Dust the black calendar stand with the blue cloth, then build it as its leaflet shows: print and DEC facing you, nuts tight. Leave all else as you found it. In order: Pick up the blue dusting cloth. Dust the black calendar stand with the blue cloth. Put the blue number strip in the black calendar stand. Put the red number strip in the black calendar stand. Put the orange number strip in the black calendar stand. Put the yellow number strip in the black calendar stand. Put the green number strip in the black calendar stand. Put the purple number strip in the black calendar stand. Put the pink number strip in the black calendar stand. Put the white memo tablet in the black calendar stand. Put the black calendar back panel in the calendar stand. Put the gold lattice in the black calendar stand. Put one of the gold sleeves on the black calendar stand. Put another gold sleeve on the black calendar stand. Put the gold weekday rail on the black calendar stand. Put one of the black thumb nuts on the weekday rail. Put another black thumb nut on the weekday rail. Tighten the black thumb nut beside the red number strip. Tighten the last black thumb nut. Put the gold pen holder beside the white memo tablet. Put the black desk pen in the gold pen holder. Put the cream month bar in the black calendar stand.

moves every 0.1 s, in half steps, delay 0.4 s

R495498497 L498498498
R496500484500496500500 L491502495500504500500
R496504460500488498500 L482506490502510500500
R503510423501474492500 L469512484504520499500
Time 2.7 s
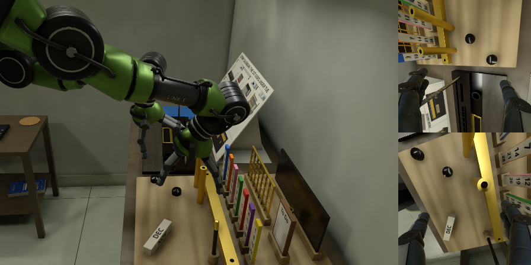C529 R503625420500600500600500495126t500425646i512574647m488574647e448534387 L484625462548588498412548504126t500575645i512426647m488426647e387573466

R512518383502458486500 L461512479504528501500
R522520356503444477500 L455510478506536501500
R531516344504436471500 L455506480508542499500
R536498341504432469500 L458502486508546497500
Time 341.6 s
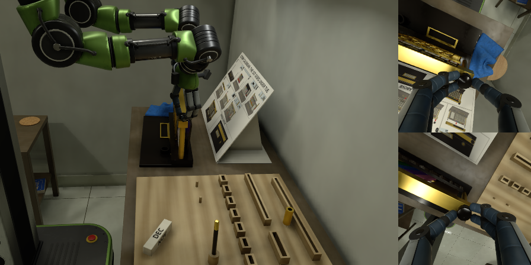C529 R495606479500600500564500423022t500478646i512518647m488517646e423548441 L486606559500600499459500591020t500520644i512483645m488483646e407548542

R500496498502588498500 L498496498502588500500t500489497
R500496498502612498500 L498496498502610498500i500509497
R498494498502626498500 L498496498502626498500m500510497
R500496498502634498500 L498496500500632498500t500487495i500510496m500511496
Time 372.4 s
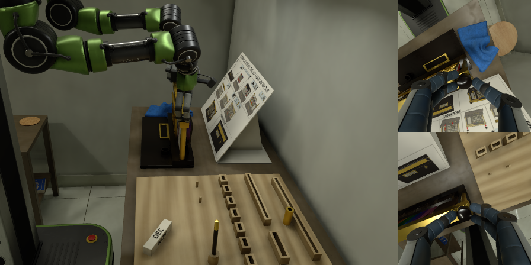C529 R496607479500600498494498400024t500477644i512518646m488518646e410551437 L485607558499600499532502595024t500522644i512481646m488481646e392551542

L498498498500476502500
hold
Rt500502500
hold
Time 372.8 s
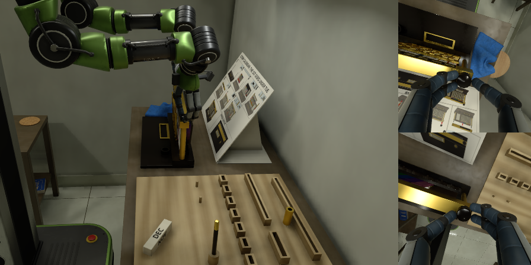C529 R496607479500600500561500421024t500477644i512518646m488518646e423548441 L486607558500600500463500593024t500521644i512480646m488481646e405549542

Rt500497502i500499501m500499501 Lt500498501i500503500m500503500
Rt500502500i500496499m500497499
Rt500509497i500491497m500492497 Lt500500501i500501500m500501500
Rt500517494i500487495m500487495 Lt500493497i500504498m500505498
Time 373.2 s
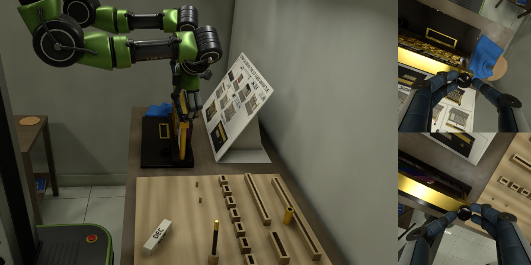C529 R496606479500600500564500423023t500478644i512518646m488518646e424547441 L485606558500600499459500591024t500521644i512480646m488481646e406548542

Rt500515495m500489496 Lt500487495i500509497m500509497
Lt500485493i500510496m500511496
R498496498500506500500 L498498498500504500500t500485494i500512496m500512496
R497496496500528500500 L498496498500526498500
R497496496500556500500 L497496496502554498500
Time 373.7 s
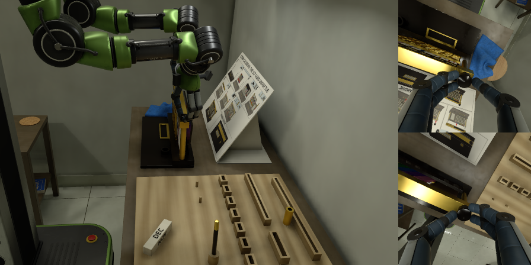C529 R496607479500600500564500423019t500479644i512515645m488515645e424547441 L485607558500600499460500591021t500520645i512482646m488483646e406548542

R495496497498588500500 L495496497502588498500
R495496497500612500500 L495496497502612498500
R498496498500626500500 L496496499500626500500
R498496498502632500500 L498496498500632500500
R498496498502634498500 L498496498500634500500
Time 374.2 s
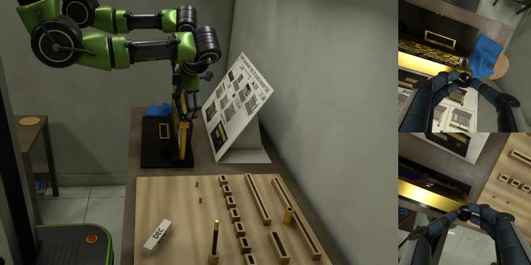C529 R496607479500600500551500414019t500479644i512515645m488515645e421549440 L485607558500600499475501597019t500519644i512483645m488483646e402550542

R498496500502634498500 L498496498502632498500
R498496500502622498500 L496496501501622496500
R498496500501604496500 L496498501501604496500
R498496500501570496500 L496498501499570496500
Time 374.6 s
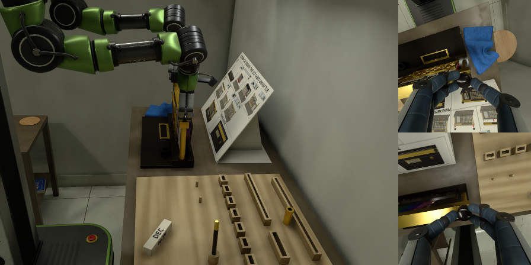C529 R496607479498600499496499400019t500479644i512515645m488515645e413551437 L485607558499600499531501595019t500519644i512483645m488483646e394551542

R498496500501540496500
L498498500500516498500
hold
hold
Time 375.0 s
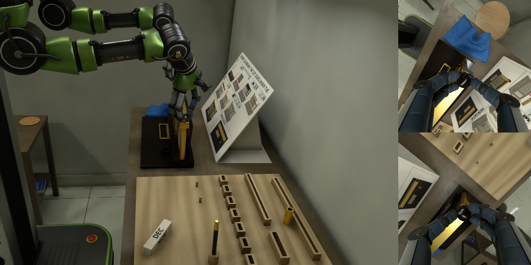C529 R496607478498600500434499425018t500479644i512515645m488515645e404552435 L485606558499600500584501555018t500519644i512483645m488483646e385552542

hold
Rt500510496i500492497m500492497 Lt500490496i500508497m500509497
R498496498500492500500t500503499i500497499m500497499 L496498501500492500500t500497499i500503499m500503499
R500496500498456500500t500499500i500501500m500501500 L498496500500456500500t500501500i500499500m500499500
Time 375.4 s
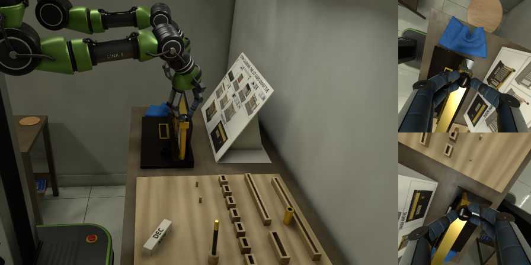C529 R496607479500600501422500437018t500480644i512515646m488516645e402552435 L486607558500600500592500540018t500519644i512483645m488483646e383552542

R500494500498414500500t500498500i500502500m500502500 L498496502500414500500t500502500i500498500m500498500
R500496500500380500500 L498496500500380500500
R498498500500362502500 L498498500500362500500
R498498500502356502500 L500498500502356500500
R500498500502354500500 L500498500502354500500
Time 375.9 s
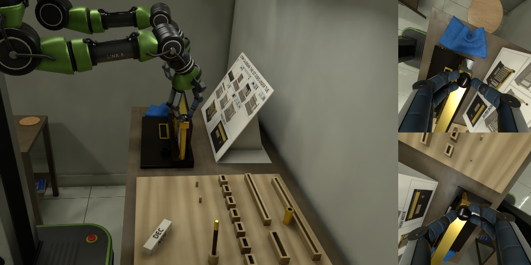C529 R496606478499600500426500433020t500478644i512516646m488516646e402552435 L485606558500600500589500545021t500520644i512483646m488483646e383552542

R500498500502354502500 L500498500502354502500
R500498500502360502500t500501500 L500498498502360502500t500499500
R498498500502398502500 L500498498502398502500
R496498501502440502500 L498498498502440502500
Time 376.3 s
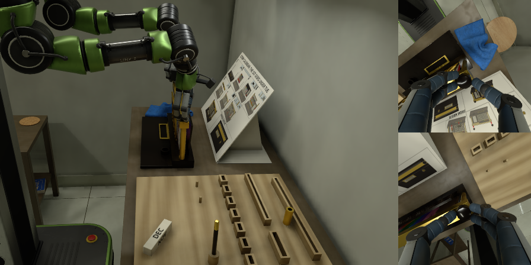C529 R496606478499600498484498401024t500477644i512517646m488518645e410551437 L485606558500600498542501591024t500522644i512481646m488481646e391551542

hold
hold
hold
hold
